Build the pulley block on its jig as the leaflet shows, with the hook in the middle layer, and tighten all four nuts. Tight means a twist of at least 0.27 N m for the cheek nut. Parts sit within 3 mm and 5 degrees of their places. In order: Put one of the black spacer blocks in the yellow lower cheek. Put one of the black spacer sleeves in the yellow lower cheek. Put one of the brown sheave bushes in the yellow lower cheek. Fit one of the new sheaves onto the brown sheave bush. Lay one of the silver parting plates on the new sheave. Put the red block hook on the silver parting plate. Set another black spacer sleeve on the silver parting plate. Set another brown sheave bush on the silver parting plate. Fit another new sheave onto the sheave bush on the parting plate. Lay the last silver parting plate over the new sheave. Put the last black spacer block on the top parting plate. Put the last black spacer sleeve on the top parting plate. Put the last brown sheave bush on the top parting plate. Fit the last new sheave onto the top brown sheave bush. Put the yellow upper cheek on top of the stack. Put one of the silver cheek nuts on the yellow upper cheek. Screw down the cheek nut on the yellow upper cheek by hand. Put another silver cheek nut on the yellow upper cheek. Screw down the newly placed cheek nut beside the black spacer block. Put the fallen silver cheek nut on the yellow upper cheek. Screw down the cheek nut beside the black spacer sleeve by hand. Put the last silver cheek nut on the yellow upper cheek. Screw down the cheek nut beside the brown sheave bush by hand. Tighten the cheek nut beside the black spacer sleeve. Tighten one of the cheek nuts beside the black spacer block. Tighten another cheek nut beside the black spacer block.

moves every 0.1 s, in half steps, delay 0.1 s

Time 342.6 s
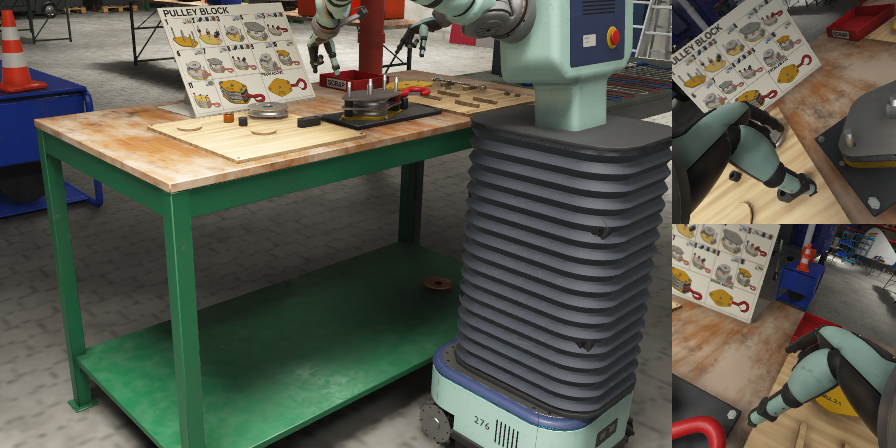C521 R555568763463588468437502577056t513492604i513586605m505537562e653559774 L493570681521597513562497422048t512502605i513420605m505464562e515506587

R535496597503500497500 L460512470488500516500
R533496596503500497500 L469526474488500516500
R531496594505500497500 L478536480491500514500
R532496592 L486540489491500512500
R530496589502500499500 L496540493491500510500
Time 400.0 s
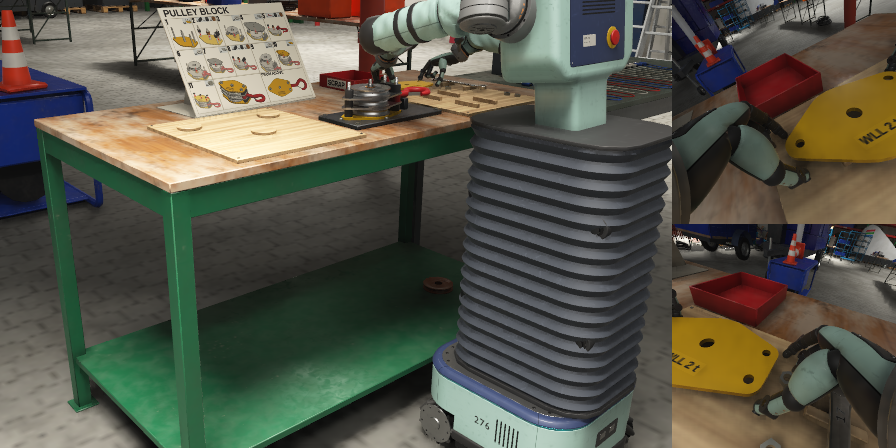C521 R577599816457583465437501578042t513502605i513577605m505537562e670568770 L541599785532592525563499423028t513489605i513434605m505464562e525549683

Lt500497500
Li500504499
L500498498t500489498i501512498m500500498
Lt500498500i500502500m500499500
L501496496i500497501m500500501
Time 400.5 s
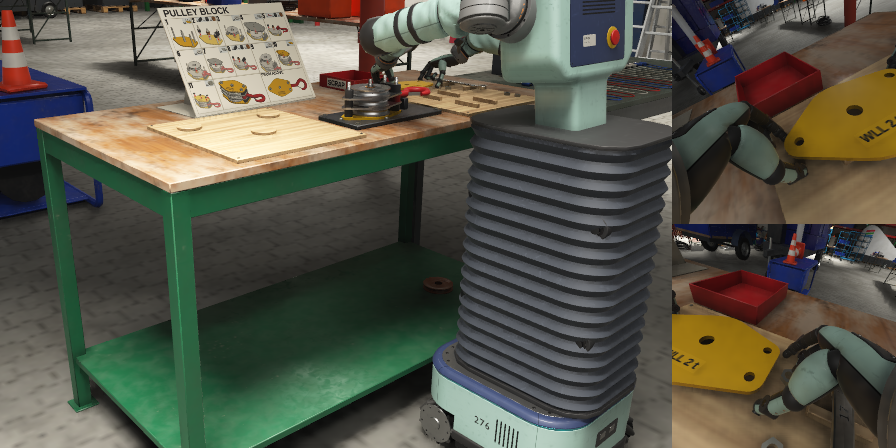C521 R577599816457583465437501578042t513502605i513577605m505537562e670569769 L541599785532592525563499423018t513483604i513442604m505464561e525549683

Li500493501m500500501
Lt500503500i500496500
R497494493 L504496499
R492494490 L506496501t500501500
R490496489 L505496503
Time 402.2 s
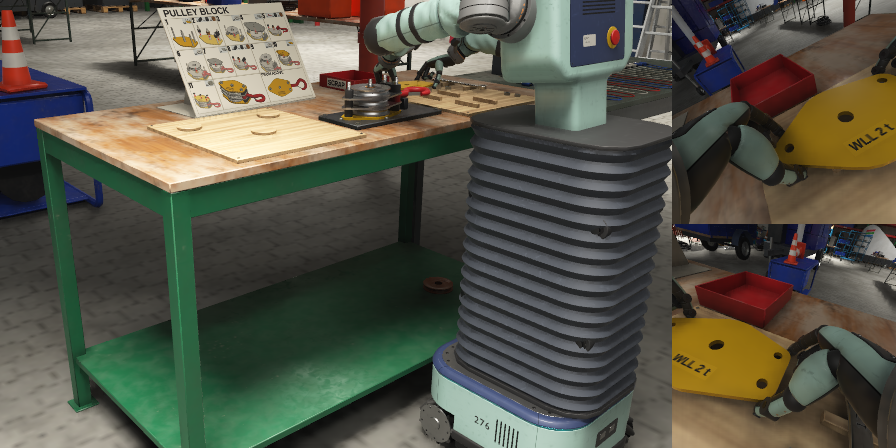C521 R574599813458583465437501578044t512500605i512577605m505537558e668569769 L544599788532592524563499423025t511487605i513435605m505463562e528549685

R496494493i501493500m500500498 L504496501t504497499
Rm500500497 L506494499t503497500
R497492493t503507501i502493501 L506492499t502493500i501506500m500500499
R497490493t503505501i502495501 Lt502492500i501508499m500500497
R497488493t503503501i502496501 L504488499
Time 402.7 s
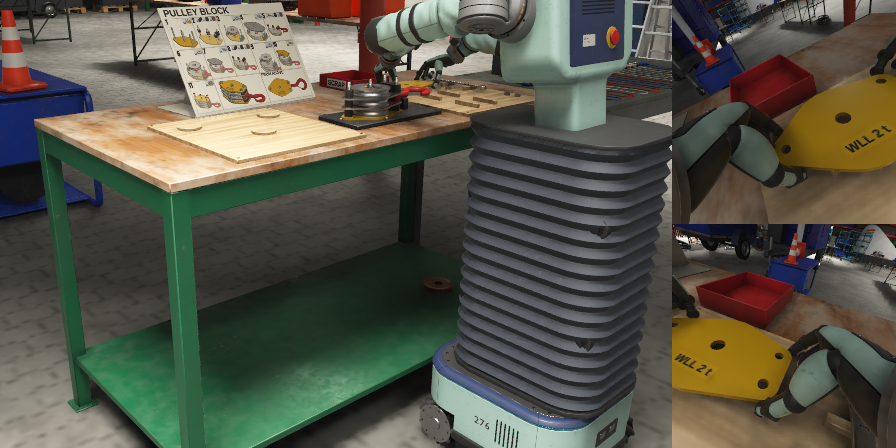C521 R573599813458583465437501578043t511501604i511577605m505537556e668569769 L544599788532592524563499423025t510487604i512435605m505463561e528549686

R497486493t504505501i502494501m500500501 L505486497i501507499m500500497
R497484493t504507501i502493501m500501500 L505484497t504492499m500500497
R497484493 L505484497
Rm500500499
Ri502492500m500500499 Lt504494500i501506500m500500498
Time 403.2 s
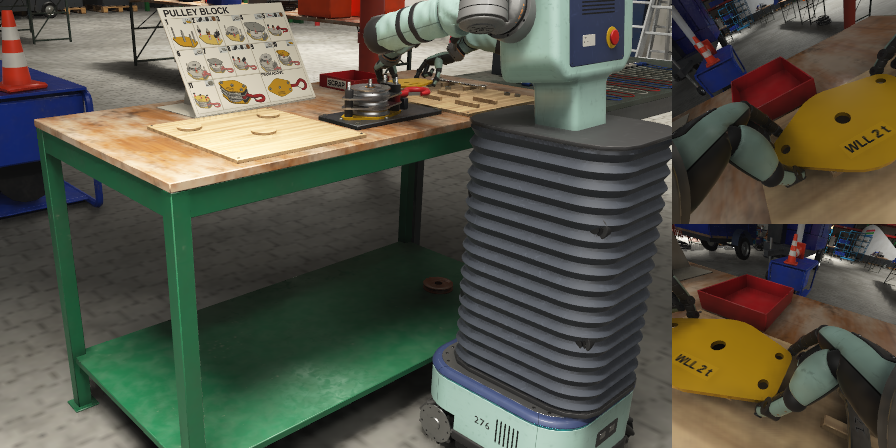C521 R573597813458584465437501578043t511501605i511577605m505538556e668568770 L544597788532592524563499423024t510486604i512436605m505463557e528548686

hold
Lm500500498
R497490493 L502488499t505495500i502505500
R497478493m500500499 L504476499i502504500m500499500
R497462493 L505462497t505496500i502503500m500500502
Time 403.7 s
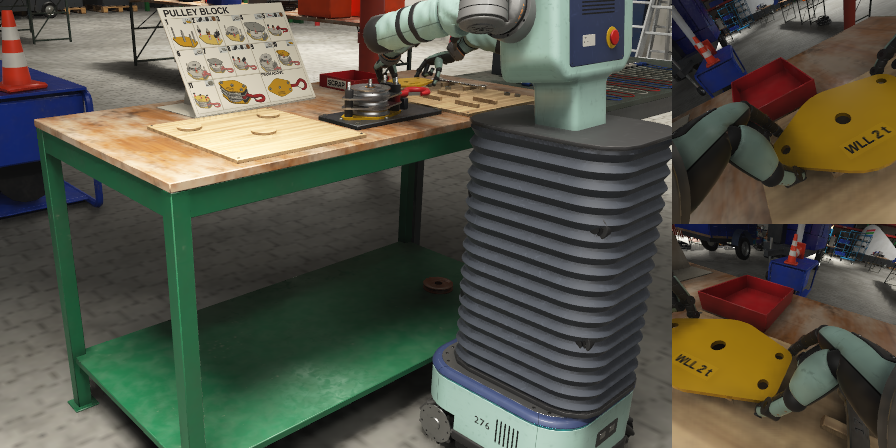C521 R573596813458583465437501578043t511501605i511576605m505537555e668568770 L544596788532592524563499423025t509487604i512435606m505463555e528548686

R496446491 L504446493i501503499
R493436486i502494501 L503434488500500498500t505497500i501502499m500500503
R489432475t505506501 L499430479t504497500m500500502e479462491
R486432462m500500501 L495432468t504493499i501506499
R483438451t505507501i501493501 L490438455500500500500t504492499i501509499m500500499
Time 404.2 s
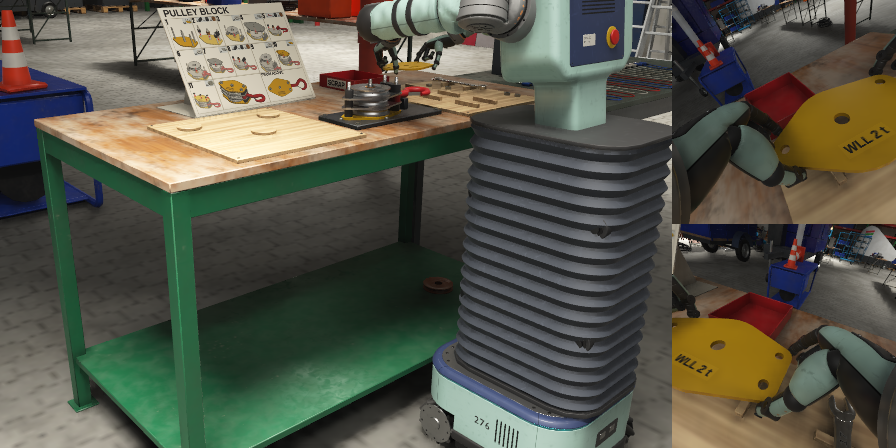C521 R572582810458584465437501578043t510501605i511576605m505537554e669563773 L543582785532592525564499423026t510487604i512434605m505463558e523541684

R479450440i501492501m501500500 L486450445m500500497
R479460431500498502500m500500499 L481460440
R478468429 L481468434
R474478428498498500500 L481474432t505492500m500500498
R472484428 L481478430
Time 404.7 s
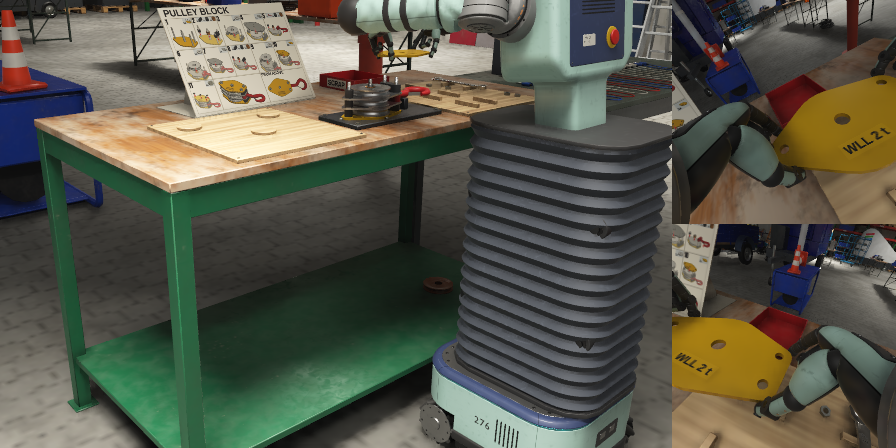C521 R567572794457584465437500578043t511501605i511576605m506537554e669559774 L537572770531592525564499423025t510487604i511435605m505463556e511536671

R472488428 L480484429m500499498
R472492428500498502500e469516493 L480490429498498500500
R474494428 L481494430
R476494427 L481494432
R474492426 L479494431
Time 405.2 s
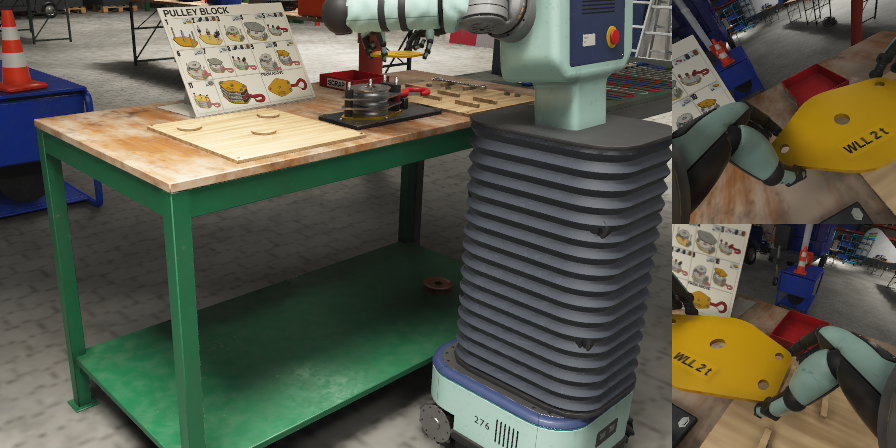C521 R559571776458583465436500577043t511501605i511576605m505537554e664561773 L531570751531592525565499424025t510486605i511435605m505462553e503534654

R475494424498498500500 L479494431
R475494424 L479496431
R474494426 L481496432
R474496426 L483496432
R476494427500498502500 L483496432
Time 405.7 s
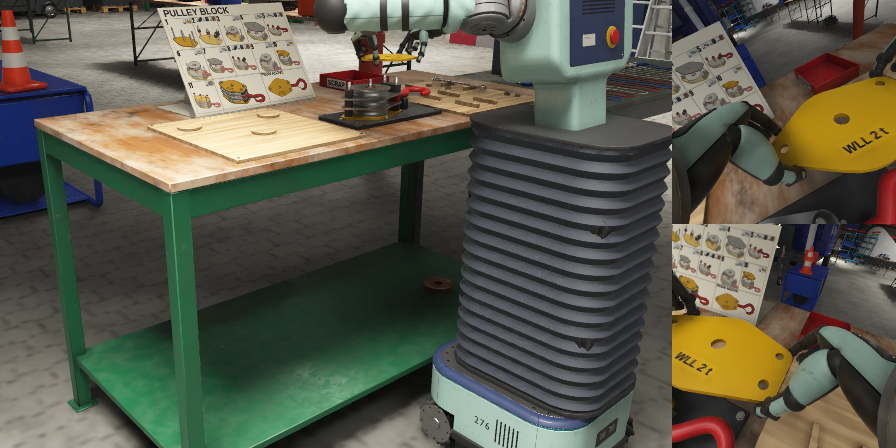C521 R551571755458583464436501577043t510501605i510576605m505537554e652564771 L523571730531592525565498424025t510486605i511435605m505462553e498531630

R478494427 L483496434
R476496427 L483494434498498500500
R476496429 L481494432
R478496429 L481496432
R477494431 L483496432
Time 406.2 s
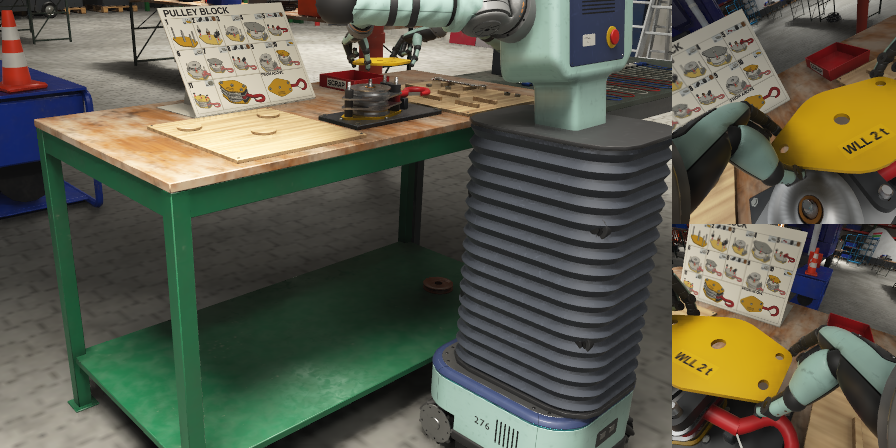C521 R545572738458583464435501576043t510501605i510576605m505537554e642566767 L517571714531592524566498424024t510486605i511435605m505462553e500526614

R477494431 L485496433
R477498433 L484498435
R478502437498498500500 L485500441
R485506451 L490506455500500500500
R491510467 L497512470
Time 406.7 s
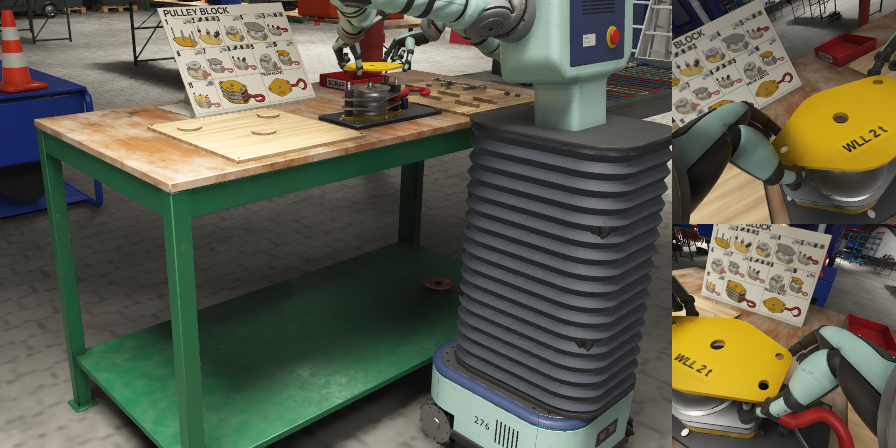C521 R539573721459583463435501576043t510500605i510576605m505537554e629567760 L511572696531592525566498425024t510486605i511435605m505462553e507515596

R498506483500500502500 L501506486t504494499i502506500
Lm500500501
hold
Li502507499
L506496501t504493499
R503498497502500499500 L506502501502502499500i501508499m500500499
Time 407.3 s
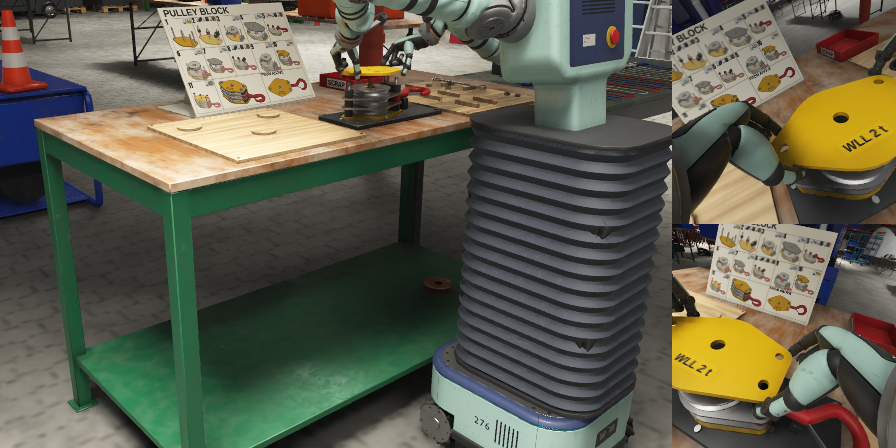C521 R538574719458583463435501576043t510500605i511576605m505537554e627569757 L510574693531592524566498425024t511486604i512435605m505462554e509513593

R503500495503502497500 L508506502503502497500
R503504497 L508508502
R501506496 L506508501
R501506496 L505506503
R501504496 L505504503
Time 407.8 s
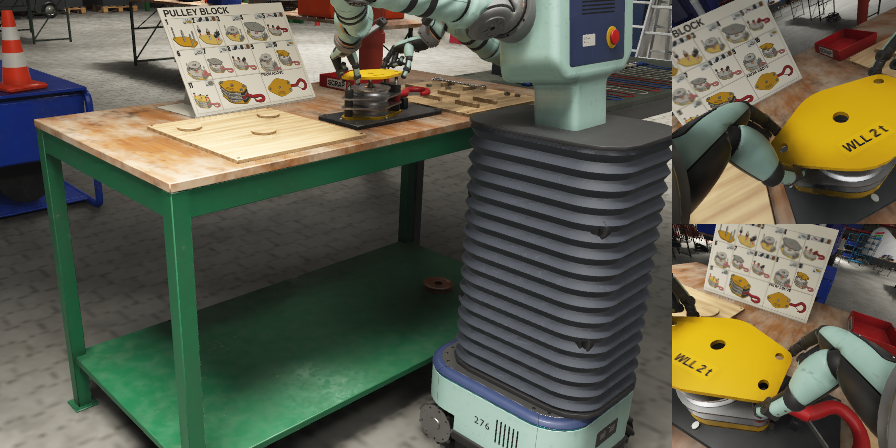C521 R538576718460584464435501576043t510500605i511576605m505537554e627569757 L510577693533591525565497424024t511485604i511436605m505462553e509515593

R503502497 L506502501
R503502497 L506500501
R501504496 L508500502
R500504498 L508502502
R501502496 L506502501
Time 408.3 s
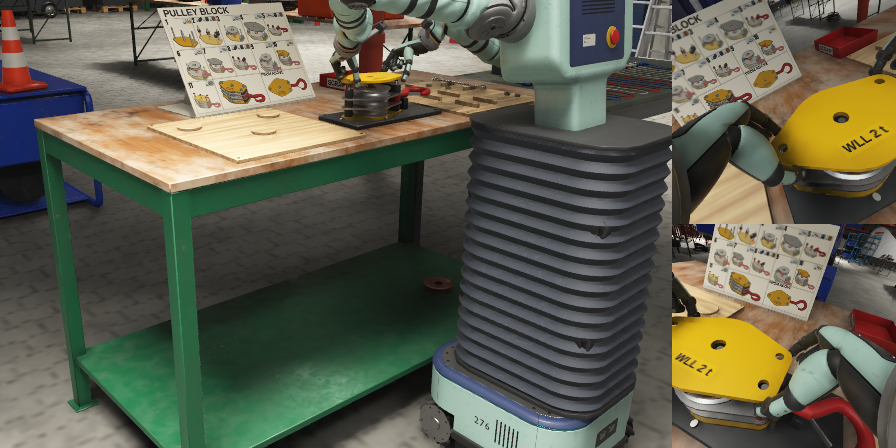C521 R538579718460584464435501576043t510500605i510576605m505537554e628570756 L510579693533591525565497424024t510485604i511436605m505462553e508516593

R501502496 L504500501
hold
L506496501
hold
hold
R501498496 L506496501t504494500i502506500
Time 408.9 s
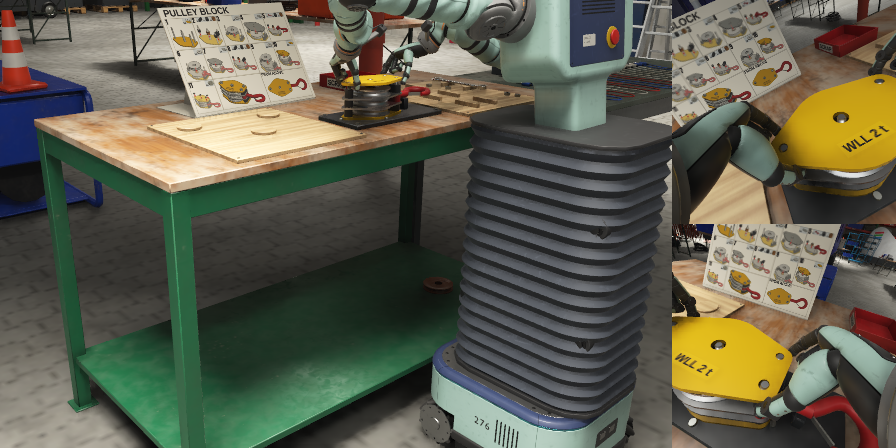C521 R538580718460584464435501576043t510500605i510576605m505537554e628571756 L510580693533591525565497424024t510485604i511436605m505462553e508517594

R500500498500498502500i502494500 L508498502i502505500m500500501
R502502499t505507500 L508500502
R502504499m500500501 L506500501t503495500
R503502497t505506501 L506502501i501505500
R503502497i502495501 L506502501m500501501
